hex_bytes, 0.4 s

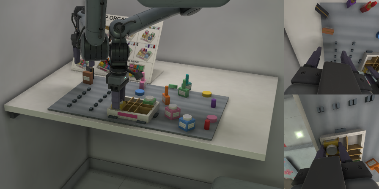R -71 710 1536, 0 100 0, 32 0 95, 43. L -231 634 1782, 0 100 0, 87 0 -49, 66. Base. Camera 767, 1 40 92, 100 -3 0

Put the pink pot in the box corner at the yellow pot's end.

8008008008008008004B68008008008008008004B6800800800
